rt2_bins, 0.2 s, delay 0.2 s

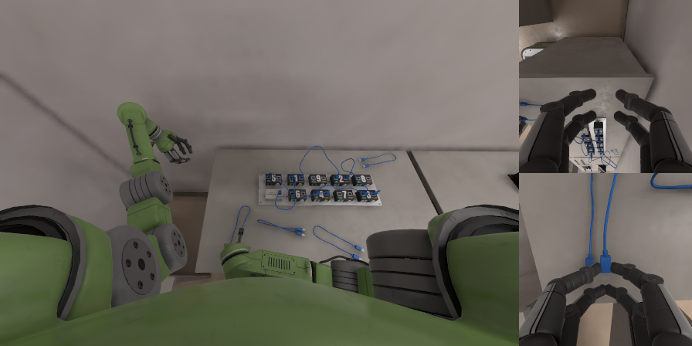R 170 96 57, 18 12 -98, -13 -98 -15, 8, tips 18 -11 145, 18 13 145, -18 4 145, -18 -5 145. L 562 340 187, 1 -37 -93, 100 -3 2, 27, tips 19 22 147, 18 -22 147, -18 -21 146, -18 21 147. Base. Head 0 60. Camera 99 1 839, 49 0 -87, 0 -100 0

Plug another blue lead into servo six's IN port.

0 142 128 130 139 104 137 255 128 128 128 128 128 128 128 128 128 128 128 128 111 104 123 132 138 141 200 128 128 128 128 128 128 128 128 128 128 128 128 128 128 128 128 128
